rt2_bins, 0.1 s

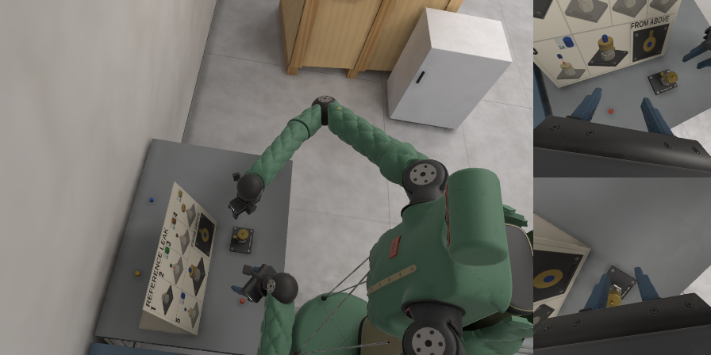R 625 -203 952, 7 -4 -100, -65 -76 -1, 43. L 571 71 1036, 52 -28 -81, -48 -88 0, 70. Camera 603 524 2388, -3 -53 -85, -98 -16 13

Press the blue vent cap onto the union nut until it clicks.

0 148 119 129 124 120 159 154 128 128 128 128 128 128 94
